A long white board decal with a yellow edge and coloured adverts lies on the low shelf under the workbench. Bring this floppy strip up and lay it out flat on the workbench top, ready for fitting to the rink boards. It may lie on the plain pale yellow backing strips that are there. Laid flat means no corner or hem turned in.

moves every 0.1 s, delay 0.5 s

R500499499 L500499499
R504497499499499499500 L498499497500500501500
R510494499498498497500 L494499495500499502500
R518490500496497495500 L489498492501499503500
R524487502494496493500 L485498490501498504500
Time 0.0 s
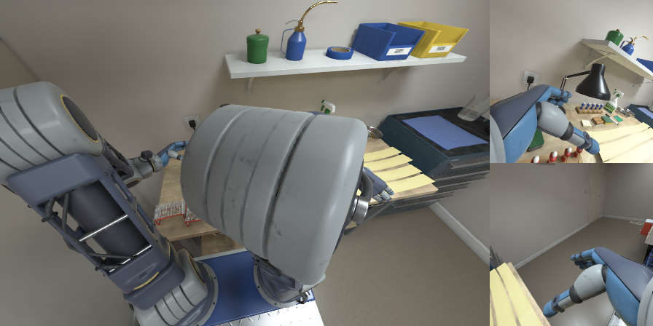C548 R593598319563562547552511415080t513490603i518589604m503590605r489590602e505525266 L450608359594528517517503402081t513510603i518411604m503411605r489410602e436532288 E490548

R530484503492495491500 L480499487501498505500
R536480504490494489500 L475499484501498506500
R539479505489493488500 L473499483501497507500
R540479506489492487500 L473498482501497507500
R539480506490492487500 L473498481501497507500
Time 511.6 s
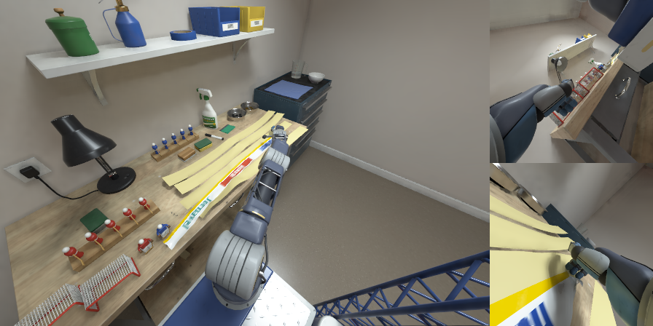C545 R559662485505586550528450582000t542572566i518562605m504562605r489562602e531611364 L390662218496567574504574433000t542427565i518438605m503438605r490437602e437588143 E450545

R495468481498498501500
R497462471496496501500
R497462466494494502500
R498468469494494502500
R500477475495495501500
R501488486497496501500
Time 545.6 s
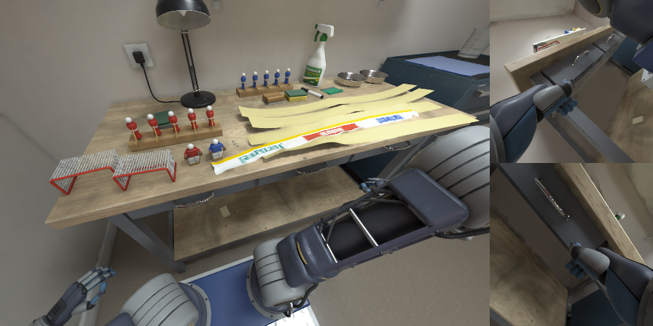C546 R610635335487591540472458586000t542573566i518562605m503562605r489563602e570548281 L396657271535567566469574441000t542427565i518438605m503438605r490437602e400578193 E482545

R500519500e499520500 L500519500e501519500
R500517500e498520499 L500516500e502517501
R500513499e497517499 L500513499e503514501
R501509499e498512500 L501510499e502511500
R500507500e500508500 L501507500e501507500
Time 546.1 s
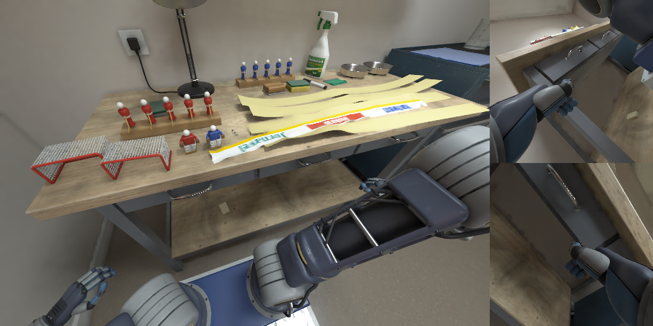C546 R614631335487591540472458586000t542573566i518562605m503562605r489563602e574545281 L400652273535567565468574441000t542427565i518438605m503438605r490437602e403575194 E482545

R500504500
hold
hold
hold
R500501499 L500501499
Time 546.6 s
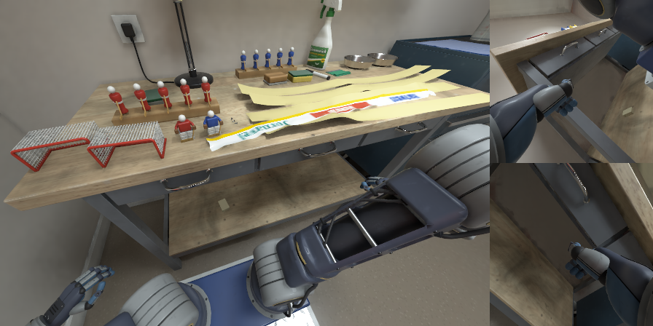C545 R614626338487591540472458586000t542572566i518562605m503562605r489563602e573541284 L400648274535567566469574441000t542427565i518438605m503438605r490437602e405570196 E482545

R500505499e500506500 L500506499e500506500
R500513500e500514501 L500513500e500514500
R500521500e501521501 L500520500e499521500
R500525500e503523501 L500525500e498525499
R500525499e503523500 L500526500e498525499
R500523500e501522500 L500523499e499523499
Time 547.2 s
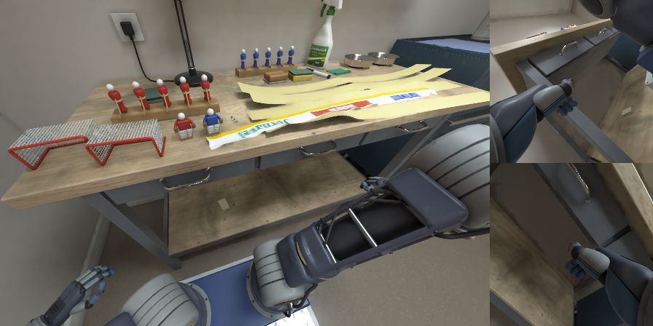C545 R614626338487591540472458586000t542572566i518562605m503562605r489563602e573540284 L400648274535567566469574441000t542427565i518438605m503438605r490437602e405570196 E482545

R500521500e500521500 L500520499e500521500
R500518500e499520500 L500518500e501518500
R500512499e496517499 L500512500e503513502
hold
hold
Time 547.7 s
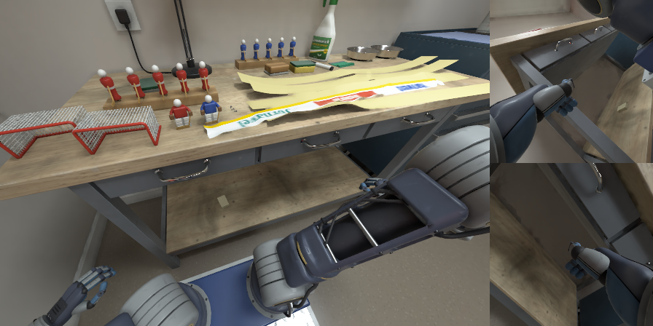C546 R612633333486591540471458586000t542573566i518562605m503562605r489563602e573547279 L399655268534567566469574440000t542427565i518438605m503438605r490437602e403578190 E482545

R501499500
hold
hold
Rt501499500i500501500
Rt508492509i500507502m500504501r500501501
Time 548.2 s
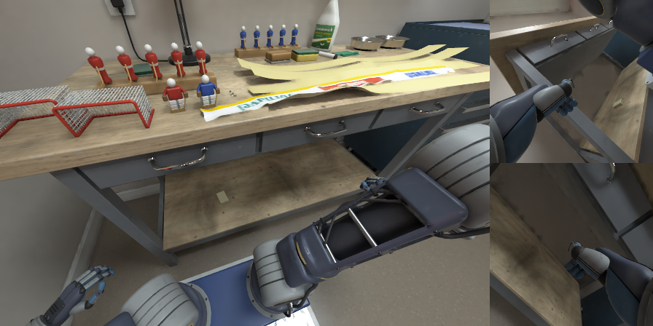C545 R613625337487591540472458586000t542573566i518562605m503562605r489563602e572539283 L399646274535567565469574440000t542427565i518438605m503438605r490437602e404568196 E482545

Rt508466530i500514502m500512502r500507502
Rt485434539i500521500m500521501r500516502
Rt467433529i500520497m500521499r500520500
Rt463447511m500517499r500516499
Rt479471498m500509499r500513498
Rt494486497
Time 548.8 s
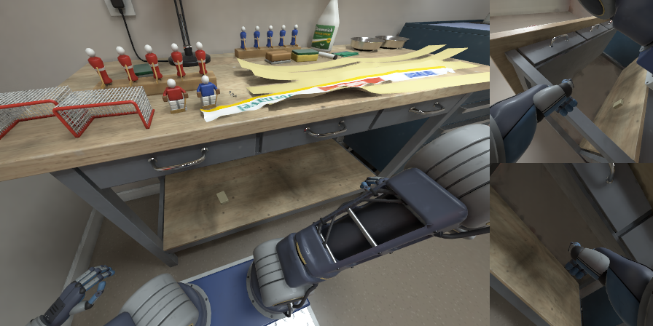C545 R613625338487591540472458586000t546569570i518566607m503564606r489564602e572539284 L399647274535567565469574441000t542427565i518438605m503438605r490437602e403568196 E482545

Rt496494498
R500500500
R499502502
R498506506500500501500
R496510511500499502500
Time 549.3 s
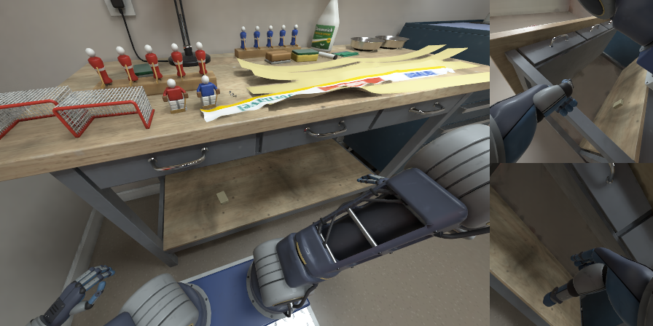C545 R613625338487591540472458586080t516493604i518589604m503589606r489588603e572539284 L399647274535567565469574441000t542427565i518438605m503438605r490437602e403568196 E482545

R493515517500499503500
R490521522500500504500
R487526526500500505500e516514510
R483530530500500507500e519518511
R477534533500499508500e520521515
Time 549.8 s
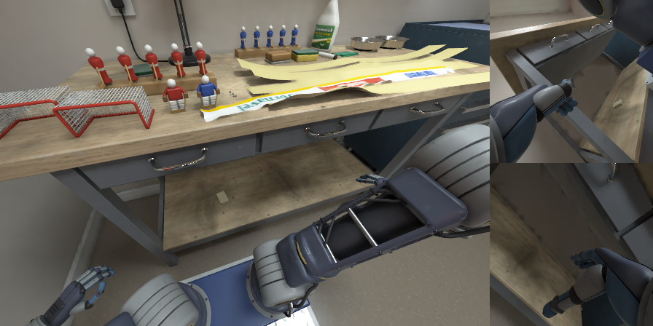C545 R612627339486591540472458586080t513489603i518589604m503590606r489590602e573540285 L399647274535567565469574441000t542427565i518438605m503438605r490437602e403568196 E482545

R470538536499499508500e520524519
R464541537498499509500e520527521
R457543538497499510500e519531524
R449545537495499511500e518534527
R440545535494499512500e516537529
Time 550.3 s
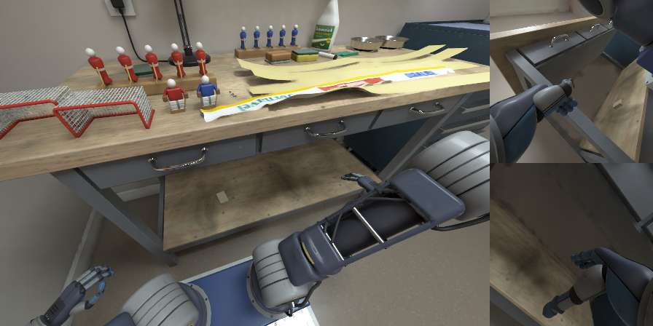C545 R605640353476589539476456586080t513489603i518589604m503590606r489590602e582549292 L399647274535567565469574441000t542427565i518438605m503438605r490437602e403568196 E482545

R431545532493498512500e513540531
R420544529491497511500e509544534
R408542524488494509500e504546536
R398537517487490506500e499546537
R396528508487486502500e493544537
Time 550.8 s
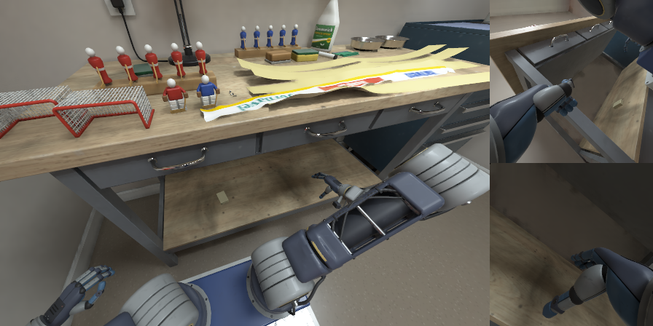C545 R581663373459585533482457589080t513489603i518589604m503590606r489590602e592566305 L399646274535567565469574441000t542427565i518438605m503438605r490437602e403568196 E482545

R403518498488482498500e488538534
R414509490491479496500e485533530
R424503484493476494500e485529526
R434497480495474493500e484527523
R444493477498473494500e487526518
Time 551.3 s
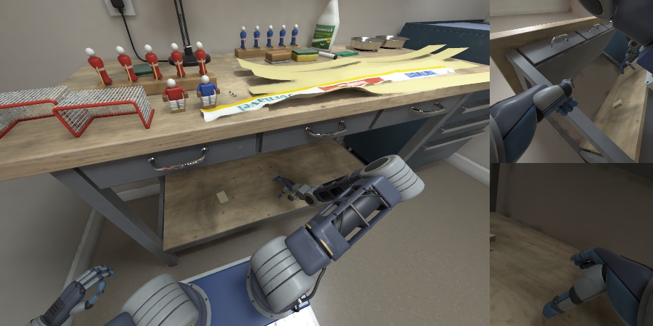C545 R532686385443582510477473593080t513489603i518589604m503590606r489590602e593590325 L399647274535567565469574441000t542427565i518438605m503438605r490437602e403568196 E482545

R454491475500472494500e488527515
R463488475503471495500e489528512
R472487477505471496500e489529510
R480487480508472497500e493527506
R488488484510473497500e493528504
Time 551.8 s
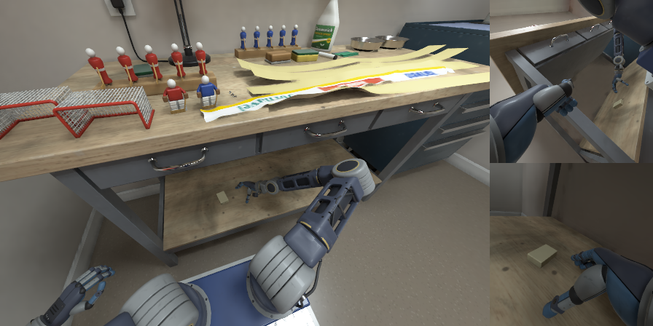C545 R490689376455586475438490578080t513489603i518589604m503590606r489590602e585606338 L399647274535567565469574441000t542427565i518438605m503438605r490437602e403569196 E482545

R495489489512475498500e495527501
R500490493513477499500e497528498
R504491497513479499500e497528497
R507492500513481499500e498525496
R509494502512484500500e499521495
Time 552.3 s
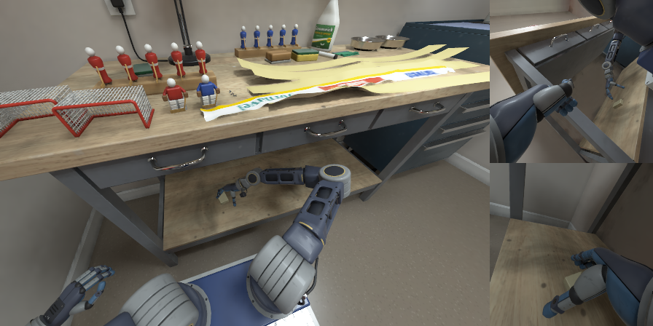C546 R473684361479592466407492535080t513489603i518589604m503590606r489590602e578621339 L397647271535567565468574441000t542427565i518438605m503438605r490437602e401569193 E482545

R509495504511486500500e499519495
R509496504509488499500e499516496
R508496504508491499500e499513496
R507497504506494499500e500511496
R505498502505495500500e500507497
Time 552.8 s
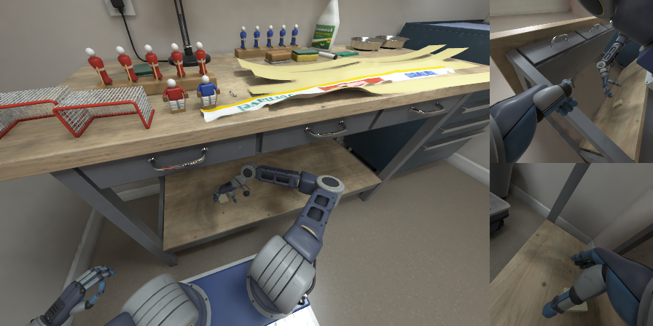C546 R475680359492598484401491493080t513489603i518589604m503590606r489590602e578634337 L397647271535567565468574441000t542427565i518438605m503438605r490437602e401569193 E482545

R503499501e499504499
Re499501500
hold
hold
hold
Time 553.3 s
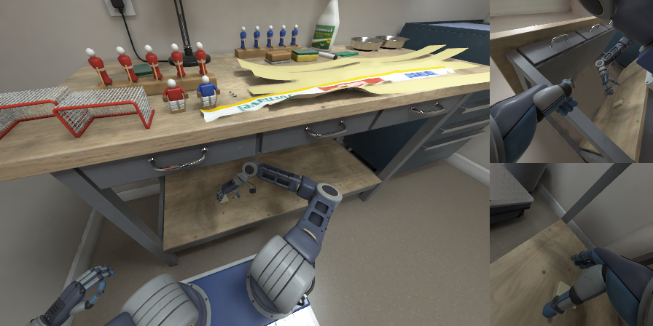C546 R480678362495600498404494474080t513489603i518589604m503590606r489590602e577641335 L397647271535567565468574441000t542427565i518438605m503438605r490437602e401569193 E482545

R497499503500498500500
R493500507500497499500e493491510
R489502511501496499500e488484516
R487506515501494499500e484481519
R484511518500491500500e478486520
R483516519500490500500e473495519
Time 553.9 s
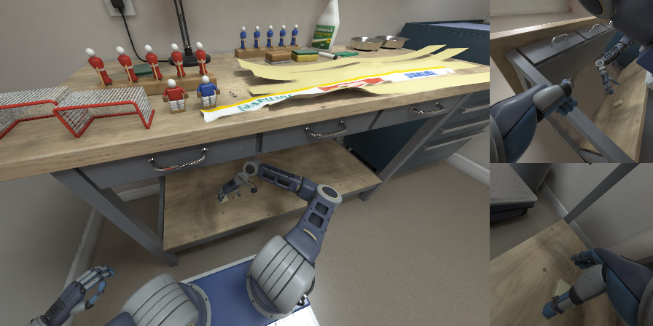C546 R480678362495600498404494473080t513489603i518589604m503590606r489590602e577641335 L397647271535567565468574441000t542427565i518438605m503438605r490437602e401569193 E482545

R484522518501491499500e472496518
R486525515501492499500e475500514
R491525510501495500500e482506508
R495524505500497500500e488507504
R498520502e493500503
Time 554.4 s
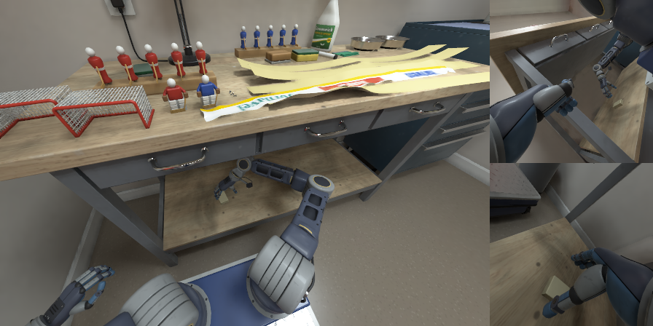C546 R473682370496600498408496461080t513489603i518589604m503590606r489590602e566634345 L397647271535567565468574441000t542427565i518438605m503438605r490437602e401569193 E482545

R500517500e497500501
R501513500
R500509500
R500504500
hold
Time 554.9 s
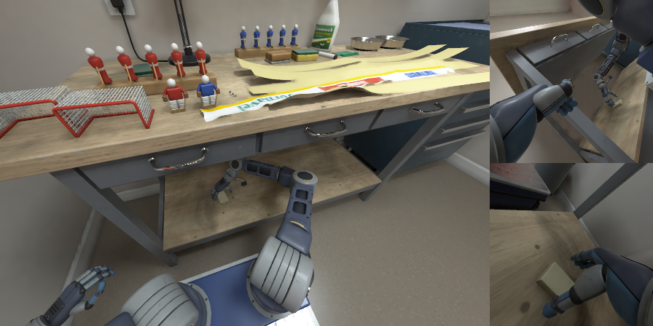C546 R468695376497600498412497452080t513489603i518589604m503590606r489590602e557636349 L397647271535567565468574441000t542427565i518438605m503438605r490437602e401569193 E482545

hold
hold
hold
hold
hold
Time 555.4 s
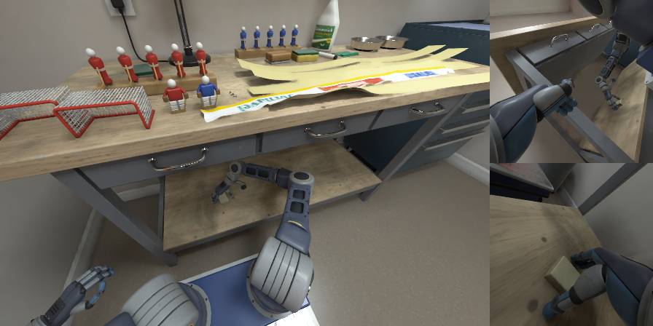C546 R468701376497600498412497452080t513489603i518589604m503590606r489590602e557637349 L397647271535567565468574441000t542427565i518438605m503438605r490437602e401569193 E482545

R500498500
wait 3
Rt500510501i500495501m500495499r500495500
hold
Ri500494501m500496500r500495500
Rt500506500i500495500m500494500r500495500
Rt500507500i500495500m500494500r500495500
Rt500507500i500496500r500495500
Rt500507500i500496500m500495500r500495500
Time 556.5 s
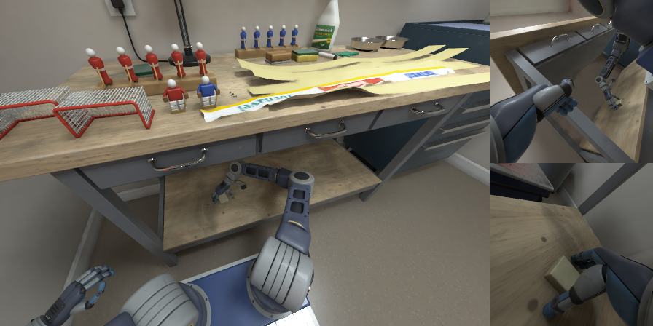C546 R468701376497600498412497452080t513494604i518586605m503587605r489587602e557637349 L397647271535567565468574441000t542427565i518438605m503438605r490437602e401569193 E482545

Rt500507500i500496500m500495500r500495500
Rt500506500i500496500m500495500r500495500
Rt500505500i500496500m500495500r500495500
Rt500504500i500496500m500495500r500495500
Ri500496500m500495500r500495500
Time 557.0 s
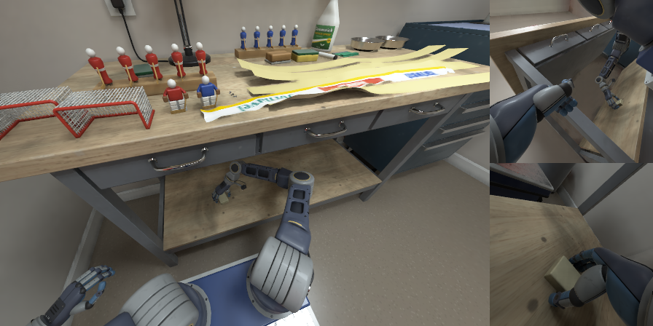C546 R468701376497600498412497452061t513505604i518578605m503579605r490580602e557637349 L397647271535567565468574441000t542427565i518438605m503438605r490437602e401569193 E482545

Rt500503500i500495500m500495500r500495500
Rt500498500m500500501r500495500
Rt500503500i500499500m500499500
Rt500513499i500495500m500498500r500499500
Rt501523496i500491499m500494499r500498500
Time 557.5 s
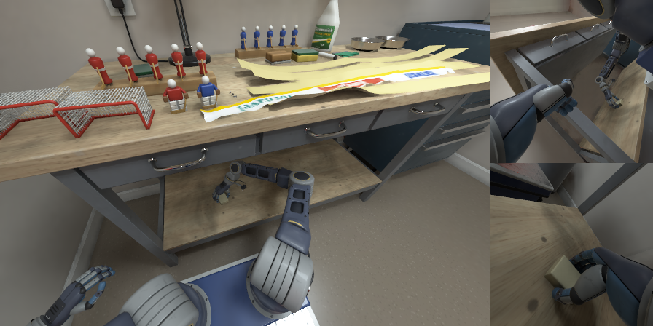C546 R468701376497600498412497452047t513512604i518572605m503572605r490572602e557637349 L397647271535567565468574441000t542427565i518438605m503438605r490437602e401569193 E482545

Rt501524495i500489499m500494499
Rt501523494i500487498m500492498
R500497500i500486498
R500493500
R500487500r500496499
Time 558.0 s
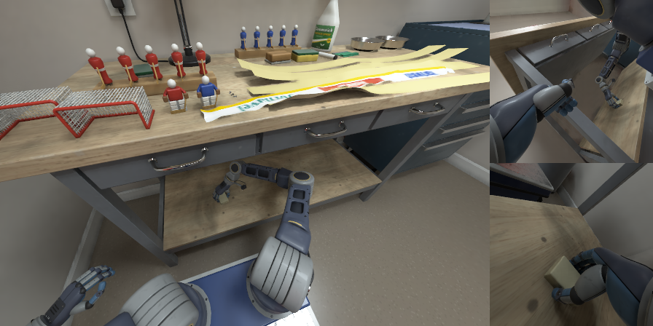C546 R468701376497600498412497452044t513513605i518570606m503570605r489569602e557637349 L397647271535567565468574441000t542427565i518438605m503438605r490437602e401569193 E482545

R501482499
R502476498500501500500
R504472495500503500500e511486498
R507471492500504500500
R510473488500504500500
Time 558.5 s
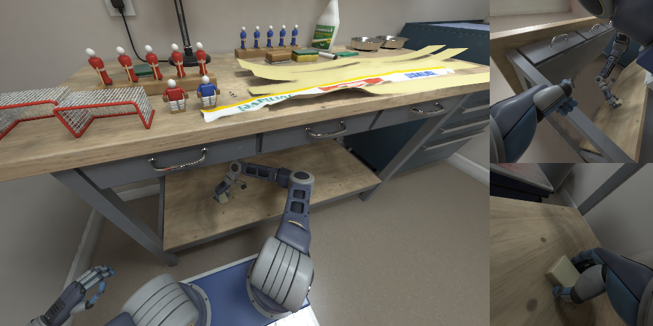C546 R468699376497600498412497452042t514514604i518569605m503569605r489569602e557635350 L397647271535567565468574441000t542427565i518438605m503438605r490437602e401569193 E482545

R513476484500505501500
R516480481500507501500
R517485481500508501500e526492484
R516491483499507501500
R513495486499505501500t499523494m501493499r501497500
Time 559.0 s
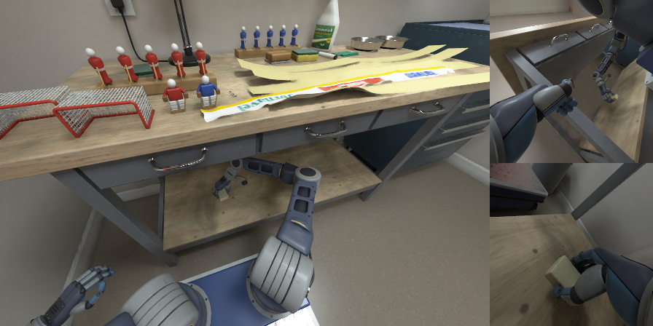C546 R470686374498600498410497456042t514514604i518569605m503569605r489568602e563627348 L397647271535567565468574441000t542427565i518438605m503438605r490437602e401569193 E482545

R510497490500503500500
R506498493500502500500
hold
hold
hold
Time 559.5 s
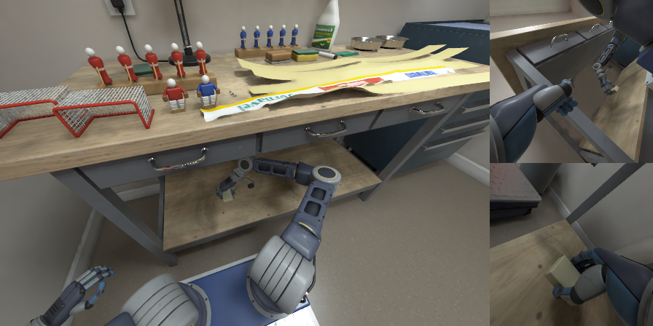C546 R478678364496600498406495467042t514514604i518569605m503569605r489568602e576622340 L397647271535567565468574441000t542427565i518438605m503438605r490437602e401569193 E482545

R501499500
R506498502500502501500
R515496504500505501500
R525493507500508501500t502523495i499487499e521499481
R535492508500511501500e526498474
R543491508500514501500e530497467
